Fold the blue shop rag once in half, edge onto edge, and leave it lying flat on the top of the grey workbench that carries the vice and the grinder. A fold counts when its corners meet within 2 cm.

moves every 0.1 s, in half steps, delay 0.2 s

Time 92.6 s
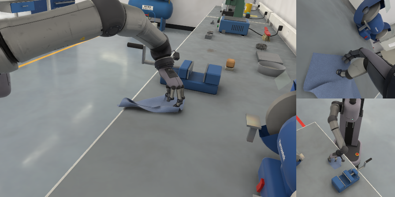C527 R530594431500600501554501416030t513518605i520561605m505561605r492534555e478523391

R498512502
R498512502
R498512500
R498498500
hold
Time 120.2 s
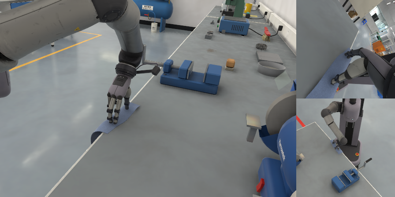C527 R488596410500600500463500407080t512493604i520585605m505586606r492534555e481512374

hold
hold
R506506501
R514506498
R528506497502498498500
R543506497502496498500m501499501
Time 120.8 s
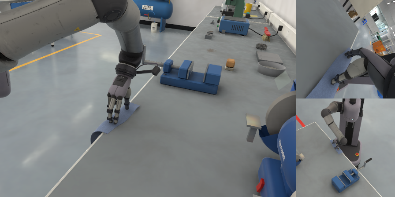C527 R488596410500600500463500407080t512493604i520585605m505586605r492534555e481512374

R557506496
R566506499502494498500m502498501
R572506500
R576506502502494498500m502496501
R578506503502494498500
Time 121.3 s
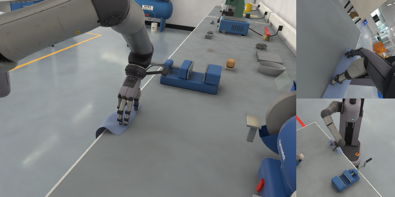C527 R497596410500600500465500406081t512493604i520586605m504588605r492534555e482514374

R578506505502494498500
R578506507502494498500m501496501
R578506509502494498500t501500500m501495501
R573506510502494496500
R567506510502494498500
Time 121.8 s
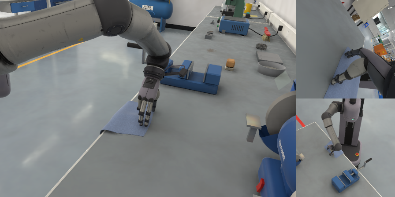C527 R511596410499600500468500405081t512493604i520586605m505587605r492534555e483519377

R557506508
R545506507502496498500
R530506505
hold
Rm501496502
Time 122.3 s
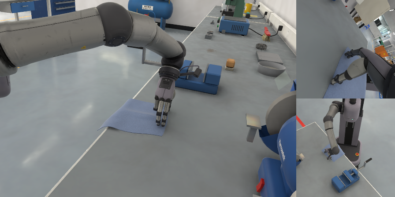C527 R522596412499600500471500404080t513493604i520586605m505586605r492534555e483525382

hold
hold
hold
hold
Rm501496501
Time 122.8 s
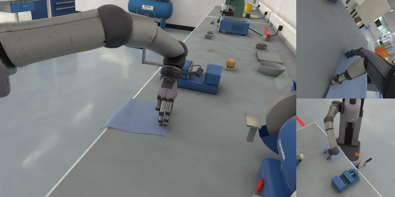C527 R523596412500600500471500404080t513493604i520586605m505586606r492534555e483527383

hold
hold
hold
hold
Rm501497500
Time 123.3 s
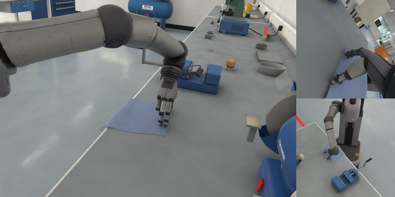C527 R523596412500600500471500404080t513493604i520586605m505585606r492534555e483527383

hold
R506506497502502498500
R517506488502510498500
R527506479502518498500
R531506473502522498500
R529506473502522498500
R525506479502518498500m500499501
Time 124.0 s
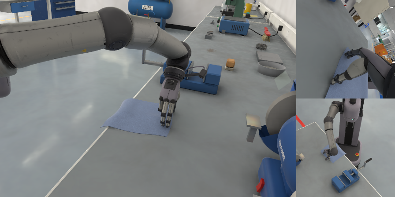C527 R526596410500600500466500406079t513493604i520585605m506584605r492534555e483528383

R518504484m500500501
R511502491
R505496494m500501501
R502488498
R500482500
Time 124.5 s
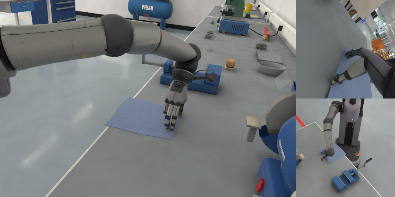C527 R530596407500600500457501410079t513493604i520585605m505584605r492534555e484531383

Rm501501501
Rm500501500
hold
hold
Rm500500499
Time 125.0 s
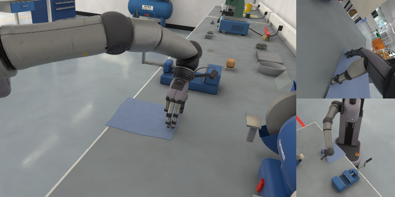C527 R530594407501600501457501410080t513493604i520585605m506585606r492534555e484530382

hold
R496496500500496500500t500508500i500492500m500494499
R494492501500484500500t500513500i500487500m500488500
R490486503500472500500i500489500m500488500
R481484504500462500500t500503500i500499500m500497500
R475484503500456500500t500517499i499491500m500490499r500500499
R469486505500452500500t500506500i500498500m500498500r500500501
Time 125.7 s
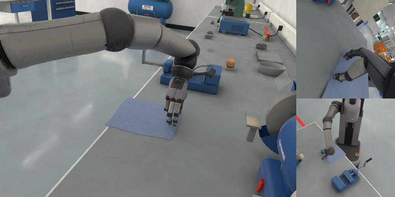C527 R529593407501600501465501406056t513505604i520573605m505574605r492534555e484528381

R465486506500450500500t501519497i500491499m500492499r500500499
R463488506500450500500t500494500i501501500m500501501r500500501e488448479
R463490508500448500500i500502500
R463492506500448500500
R463494508500448500500m500501500
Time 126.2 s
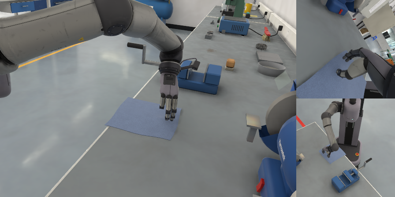C527 R524591408500600501496501400040t513515604i520568605m505569605r492534555e483518376

R461494506500448500500
R461494508500450500500
R461494508500448500500
R463496508500450500500
R463496508500448502500
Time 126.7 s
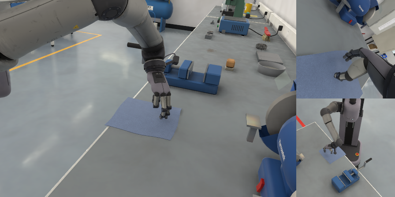C527 R517590409500600501531501405050t513508604i520570605m505570605r492534556e480510372

R463498508500448500500
R463498508500448500500
R461498506500448500500
R461498506500450500500
R461500506500450500500
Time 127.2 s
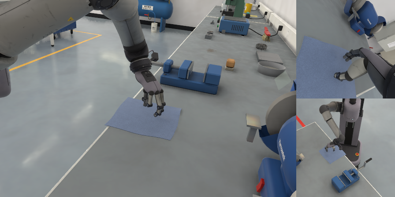C527 R510590410500600501561501421050t513508604i520570605m505570605r492534556e478505368

R463500508500448500500
R465502508500450500500
R467502506500450500500
R469504505500454500500
R475504505500458500500
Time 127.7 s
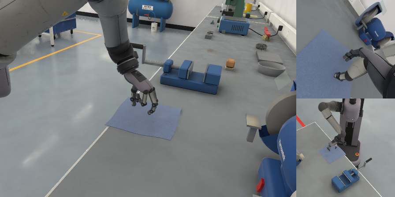C527 R503590411499600501584501446050t513508604i520570605m505570605r492534556e476501364

R479504504500462500500
R485504504500466500500
R490504503500470500500
hold
hold
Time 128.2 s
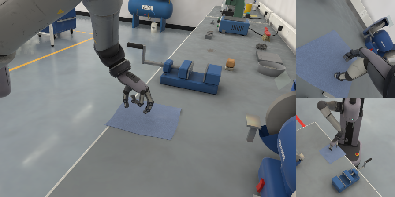C527 R499591412499600501595501470050t513508604i520570605m505570605r492534556e475500360

hold
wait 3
R498500500
R498504500
R498508500
R500512502
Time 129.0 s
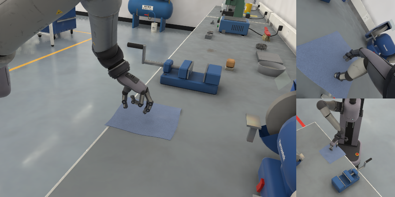C527 R499591412499600501597501477050t513508604i520570605m505570605r492534556e475500358

R500514502
R500512502
R498512502
R498512502
R498512500
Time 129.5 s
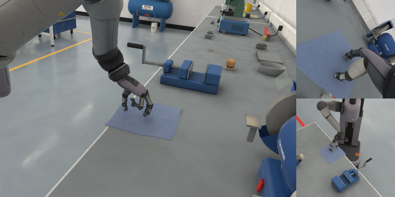C527 R499594412499600501597501476050t513508604i520570605m505570605r492534556e476501359

R498512500
R498512500
R498512502
R500512502
R498498502
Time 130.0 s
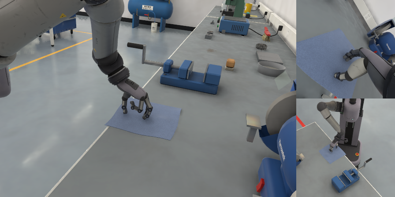C527 R499596412499600501597501477050t513508604i520570605m505570605r492534556e477502360

hold
hold
Rm500501500
hold
hold
